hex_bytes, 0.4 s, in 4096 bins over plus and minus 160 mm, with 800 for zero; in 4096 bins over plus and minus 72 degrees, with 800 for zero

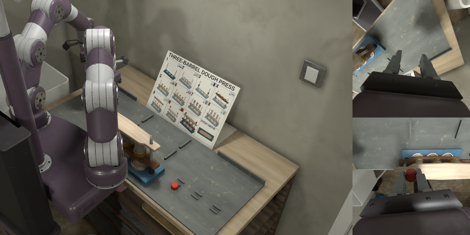R -230 964 1244, 0 100 0, 84 0 -54, 29. L -343 985 1447, 0 100 -1, 0 1 100, 50. Base. Camera 1226, 3 65 76, 100 -4 0

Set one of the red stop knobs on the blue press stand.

7737077D280280464FBCF800800800800800800783800800800
